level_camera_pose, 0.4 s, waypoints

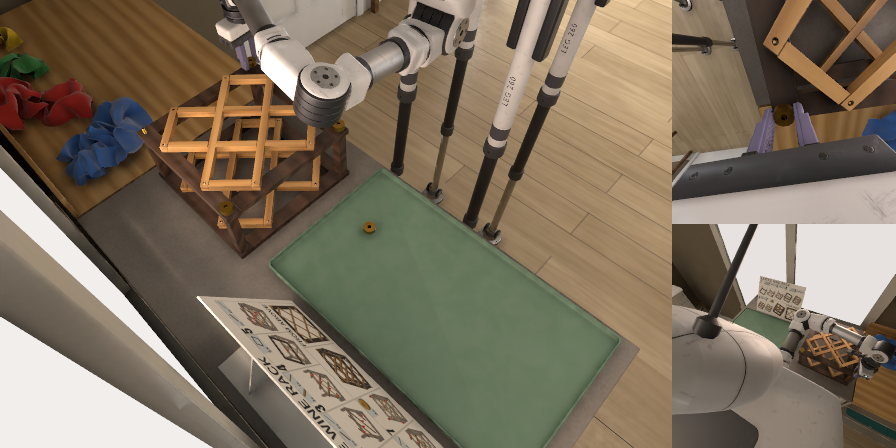R -238 760 968, 0 100 0, -67 0 -74, 26. Base. Camera 934, -3 84 54, 100 4 0
R441690492500600500433500426026 B500500500

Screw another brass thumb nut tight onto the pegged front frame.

R441690492500600500430500429041
